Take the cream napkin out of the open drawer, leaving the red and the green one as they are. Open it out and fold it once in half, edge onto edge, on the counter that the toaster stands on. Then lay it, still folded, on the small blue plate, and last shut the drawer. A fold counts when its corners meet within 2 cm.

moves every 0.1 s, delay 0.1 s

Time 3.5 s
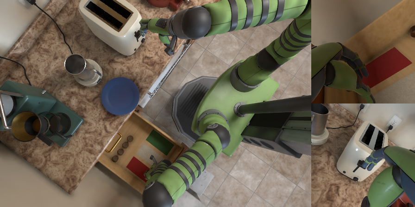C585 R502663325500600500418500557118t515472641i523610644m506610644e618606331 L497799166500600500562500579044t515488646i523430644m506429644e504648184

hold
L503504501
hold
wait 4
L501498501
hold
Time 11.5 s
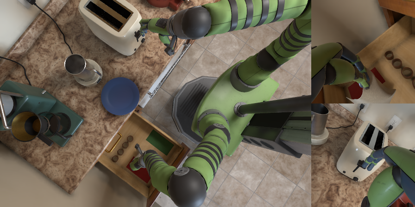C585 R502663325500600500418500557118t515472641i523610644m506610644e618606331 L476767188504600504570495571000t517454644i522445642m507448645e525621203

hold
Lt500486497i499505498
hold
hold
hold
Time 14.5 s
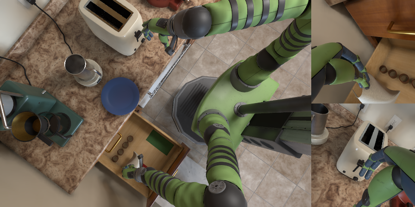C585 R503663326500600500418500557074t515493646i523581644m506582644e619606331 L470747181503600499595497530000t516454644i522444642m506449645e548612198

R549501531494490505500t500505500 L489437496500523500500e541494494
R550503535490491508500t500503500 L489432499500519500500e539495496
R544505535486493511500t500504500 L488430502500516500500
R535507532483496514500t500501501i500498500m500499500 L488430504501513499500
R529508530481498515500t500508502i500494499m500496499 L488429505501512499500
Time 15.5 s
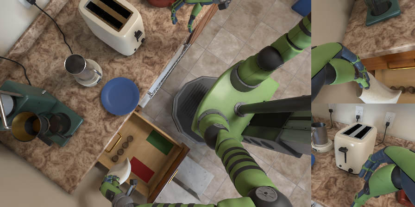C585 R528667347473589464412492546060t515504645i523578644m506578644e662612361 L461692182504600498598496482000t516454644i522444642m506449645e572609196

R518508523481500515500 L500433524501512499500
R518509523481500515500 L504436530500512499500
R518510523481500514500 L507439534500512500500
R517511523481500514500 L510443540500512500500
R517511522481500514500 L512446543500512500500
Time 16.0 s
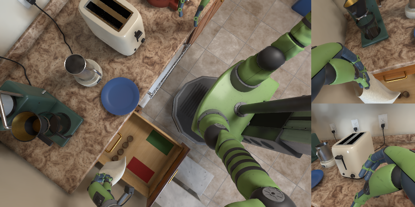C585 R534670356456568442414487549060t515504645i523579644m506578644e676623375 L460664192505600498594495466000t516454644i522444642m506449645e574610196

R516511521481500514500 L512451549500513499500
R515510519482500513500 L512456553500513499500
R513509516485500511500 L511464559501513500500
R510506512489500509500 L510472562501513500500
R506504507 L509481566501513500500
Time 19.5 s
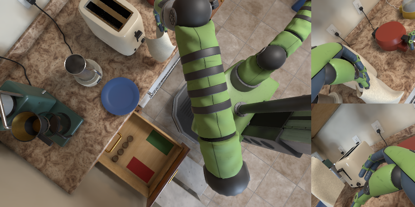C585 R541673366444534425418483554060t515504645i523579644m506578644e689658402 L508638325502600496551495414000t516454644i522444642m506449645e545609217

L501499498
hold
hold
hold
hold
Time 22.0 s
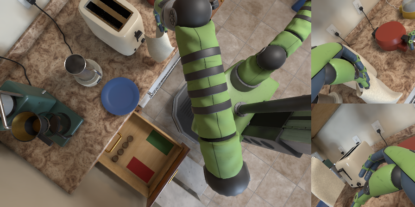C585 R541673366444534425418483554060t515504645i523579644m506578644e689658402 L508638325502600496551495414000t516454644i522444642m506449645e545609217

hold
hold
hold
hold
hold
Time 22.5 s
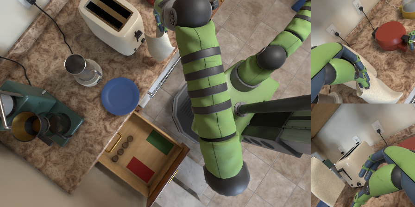C585 R541673366444534425418483554060t515504645i523579644m506578644e689658402 L508638325502600496551495414000t516454644i522444642m506449645e545609217

hold
hold
hold
hold
hold
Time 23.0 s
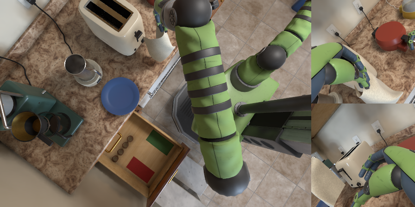C585 R541673366444534425418483554060t515504645i523579644m506578644e689658402 L508638325502600496551495414000t516454644i522444642m506449645e545609217

hold
hold
hold
hold
hold
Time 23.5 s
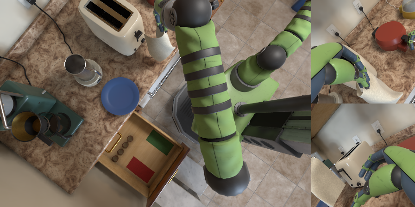C585 R541673366444534425418483554060t515504645i523579644m506578644e689658402 L508638325502600496551495414000t516454644i522444642m506449645e545609217

hold
hold
hold
hold
hold
hold
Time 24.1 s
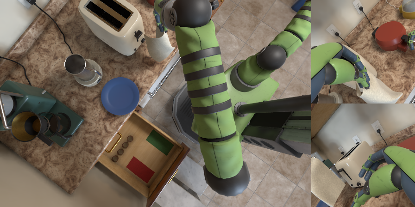C585 R541673366444534425418483554060t515504645i523579644m506578644e689658402 L508638325502600496551495414000t516454644i522444642m506449645e545609217

hold
hold
hold
hold
R498500499500499499500 L501499499500505500500
R495501498499497499500 L502499499500510500500
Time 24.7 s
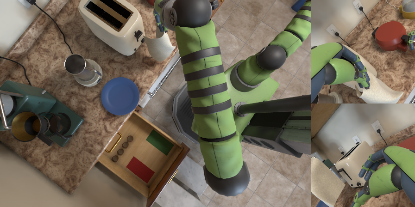C585 R541673366444534425418483554060t515504645i523579644m506578644e689658402 L508638325502600496550495414000t516454644i522444642m506449645e545609217

R492502498498496498500 L502499499500514500500
R490502498498494499500 L502499499500515500500
R488503498497494498500 L503499499500518500500
R486504497497492498500 L504499500500520500500
R484504497497492497500 L504499500500522499500
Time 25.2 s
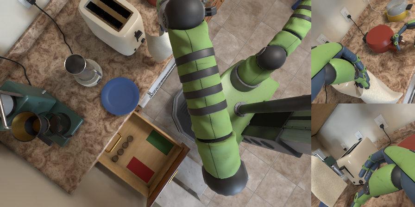C585 R538674365450533420414487549060t515504645i523579644m506578644e683659406 L509638325501600495531495405000t516454644i522444642m506449645e544609217

R483505496497491497500e472513520 L503500499500522499500
R482505496497491497500e470513519 L504500499500522499500
R482505497496491497500e469515519 L504499499500522500500
R482504497496491497500e469511516 L504499500500523500500e485505507
R483504497496491497500e469510514 L504499500500523500500
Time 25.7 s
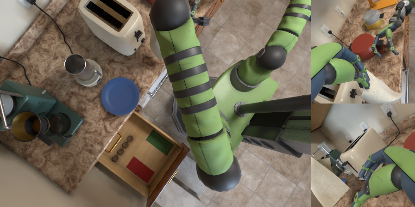C585 R531677364463530412407493537060t515504645i523579644m506578644e671664413 L510638325500600495499495400000t516454644i522444642m506449645e541610219

R483505496497491498500e470510513 L503500500500523500500
R485505496497492498500 L503499499500522500500
R487504496497493498500 L503499499500519500500
R489503497498494498500 L503499499500517499500
R491502498498496498500 L503500499500514499500
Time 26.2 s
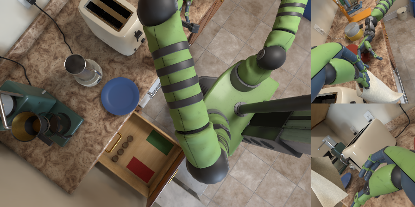C585 R525679362475527407403498526060t515504645i523579644m506578644e659668418 L511638326498600495468495405000t516454644i522444642m506449645e535612223

R494501498499497499500 L503500499500513500500
R496500498 L502499499500509500500
R499500498500499500500 L501499499
hold
hold
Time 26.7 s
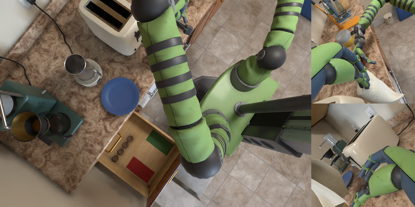C585 R523679362479526406402500522060t515504645i523579644m506578644e654670420 L511638326498600495455495411000t516454644i522444642m506449645e531613225

hold
hold
hold
hold
hold
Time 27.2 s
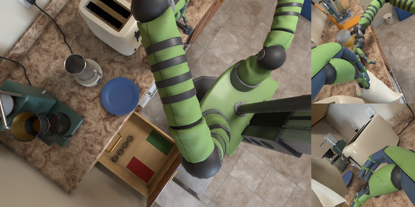C585 R523679362479526406402500522060t515504645i523579644m506578644e654670420 L512638326498600495455495411000t516454644i522444642m506449645e531613225

R499499490498497500500t500503500i500497500m500497500
R498499481496495501500t500505501i500491500m500491500
R497499470493492501500t499505501i500495500m500495500
R497499466492491502500t499505500i500495500m500495500
R497500464493492501500i500496500m500497500
R497501466494493501500t500504500
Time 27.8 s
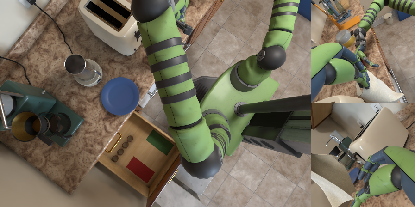C585 R523679354486519403401500515047t515509646i523572644m506572644e649675422 L512638326498600495455495411000t516454644i522444642m506449645e531613225

R498501469t500507501i500495499m500497499
R498502472t500501500i500499500m500499500
R498502476t500499500i500501500
R499502479
R500501485
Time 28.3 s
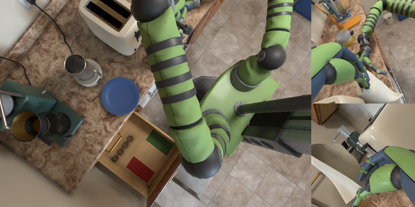C585 R522680341492514401400500508038t515514647i523567644m506568643e642678423 L512638326498600495455495411000t516454644i522444642m506449645e531613225

R500500492
hold
hold
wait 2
Rt500505500i500495500m500495500
hold
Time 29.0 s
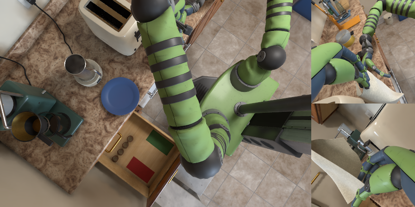C585 R522680338492514401400500509040t515513647i523568644m506568644e641678423 L511638326498600495455495411000t516454644i522444642m506449645e531613225

Rt500505500i500495500m500495500
Rt500505500i500495500m500495500
Rt500505500i500495500m500495500
Rt500505500i500495500m500495500
Rt500505500i500495500m500495500
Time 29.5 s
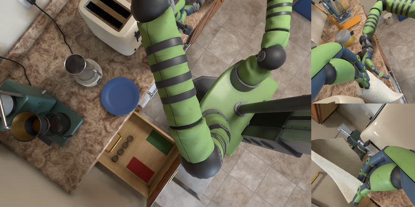C585 R522680338492514401400500509022t515522647i523559644m506559644e641678423 L511638326498600495455495411000t516454644i522444642m506449645e531613225

Rt500505500i500495500m500495500
Rt500505500i500495500m500495500
Rt500504500i500495500m500495500
Rt500504499i500495500m500495500
Rt500504499i500495500m500495500
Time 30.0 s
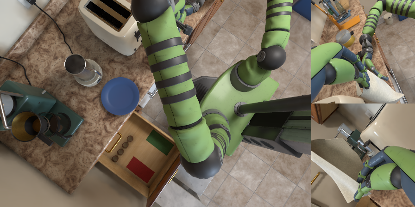C585 R522680338492514401400500509007t515529647i523551644m506551644e641678423 L511638326498600495455495411000t516454644i522444642m506449645e531613225

Rt500504499i500495500m500495500
Rt500505499i500495500m500495500
Rt500505500i500494500m500495500
Rt500501500i499493499m500494499
Rt500505500i498495498m500497498
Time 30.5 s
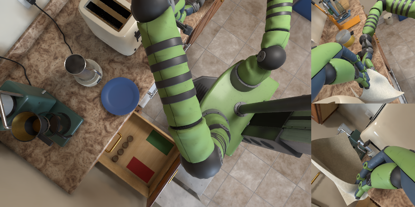C585 R522680338492514401400500509000t515532646i524546645m506546645e641678423 L511638326498600495455495411000t516454644i522444642m506449645e531613225

Rt501512499i497493496m500496497
Rt501518498i497491494m500495496
Rt502518498
Ri497490495
hold
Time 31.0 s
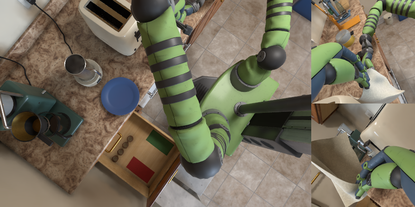C585 R522680338492514401400500509000t515534646i524546644m507547645e641678423 L511638326498600495455495411000t516454644i522444642m506449645e531613225

hold
hold
hold
hold
hold
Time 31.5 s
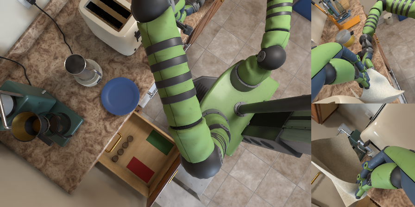C585 R522680338492514401400500509000t515534646i523546644m507547645e641678423 L511638326498600495455495411000t516454644i522444642m506449645e531613225

hold
hold
hold
hold
hold
hold
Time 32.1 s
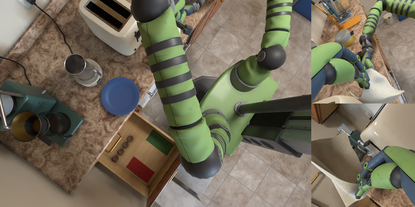C585 R522680338492514401400500509000t515534646i523546644m507547645e641678423 L511638326498600495455495411000t516454644i522444642m506449645e531613225

hold
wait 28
R504497502503500500500 L502500498501497500500
R508495505506501499500 L503502496501494500500
R512493507510501498500 L505503495502491501500
R513492508512502497500 L505504494503489501500
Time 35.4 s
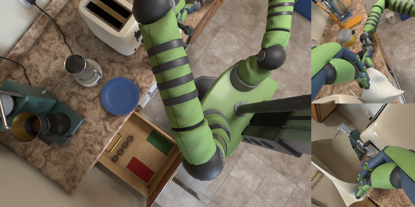C585 R523679339491518402400500509000t515534646i523546644m507547645e642676423 L512638326498600496459495409000t516454644i522444642m506449645e532613224

R514491509514502496500 L505505494503487501500
R515490510516502496500 L505507494503486500500
R517488511517503496500 L507508495503485500500
R517488511518503496500 L508508495504485501500
R518486511518503496500 L509509495504484501500
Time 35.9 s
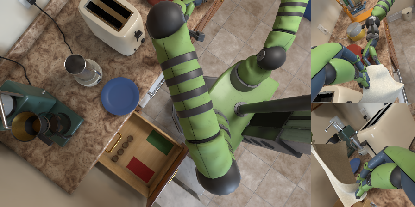C585 R528677343490536407401503512000t515534646i523546644m507547645e652657414 L514641324498600499475498403000t517454644i522444642m506450645e541610217

R518486510519503495500 L509510494504483501500
R518485510520503495500 L509511495504482501500
R518484510521503495500 L509511495505482501500
R518483509521503495500 L511512496505482501500
R518483509521503495500 L511513496505482501500
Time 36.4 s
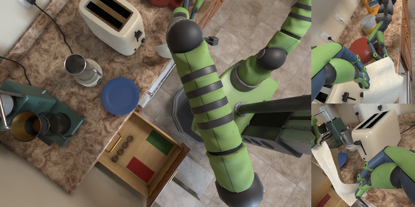C585 R536672350488564424402504519000t515534646i523546645m507547645e662637398 L518646323496600504502504400000t517453644i522444642m506450645e553608210

R517483508521503494500 L512514497504481501500
R517483507521503494500 L512514498504481501500
R516483506521503494500 L513514499504481501500
R516483506521503495500 L513514499505482501500
R515483505521503495500 L513514500505482501500
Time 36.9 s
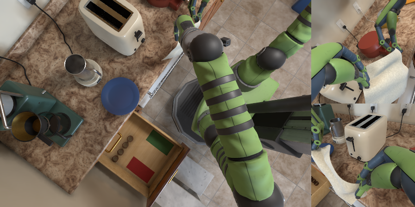C585 R543667355491584447403505525000t515534646i523546645m507547644e668624381 L522652323493599509529510405000t517453644i522443642m506451644e563607204

R515483504520503495500 L513514500505482501500e528499497
R514484503519503495500 L513514501504483501500e528499500
R513484503519503495500 L513514501504484501500
R512485503518503496500 L513513501503485501500
R510486502517503496500 L512513502503485500500
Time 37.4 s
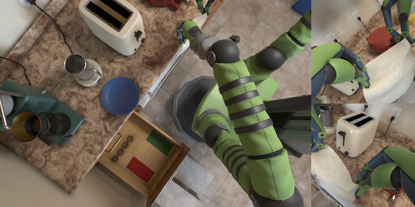C585 R549661358495596474405503531000t515534646i523546645m507547645e671621373 L527658324489599513551517416000t517453644i522443642m506451644e574607203

R509487501515502496500 L511512502503486500500
R508489501514502496500 L510511502503487501500
R508489500513502497500 L509509502503489501500
R507491500511502497500 L508508501502490501500
R505493500508501498500 L506506501
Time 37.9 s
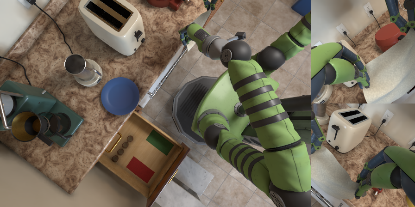C585 R553656360498600495406500535000t515534646i523547645m507547645e671619370 L532663325486598514566520428000t517452644i522443642m506451644e586607207

hold
L500501499500499500500
hold
hold
hold
